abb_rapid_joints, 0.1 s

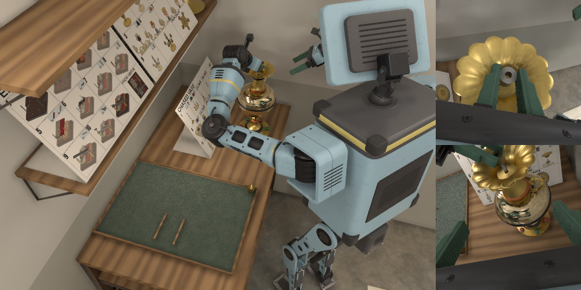R joints 65 29 -33 122 62 -87 29, 459 -74 408, 50 61 -61, 67 -72 -17, 110. L joints 83 27 -55 84 92 -70 -24, 557 35 389, 22 -73 -64, -96 -28 -1, 21. Torso joints 517. Base. Camera -439 818 1274, 58 -34 -74, -51 -86 -1
T_ROB_R: MoveAbsJ [64.6,29.2,-33.1,122.4,62.5,-87.2,28.6], vmax, fine, tool0;
T_ROB_R: g_MoveTo 109.6;
T_ROB_L: MoveAbsJ [82.9,26.9,-54.8,84.3,92.2,-69.9,-23.8], vmax, fine, tool0;
T_ROB_L: g_MoveTo 20.6;
Set_torso [516.6];
Set_base [0.0,0.0,0.0];

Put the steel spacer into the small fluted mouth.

T_ROB_L: MoveAbsJ [82.8,27.0,-54.9,84.3,92.1,-69.8,-23.8], vmax, fine, tool0;
T_ROB_L: g_MoveTo 0.1;
Set_base [0.0,-0.1,0.0];
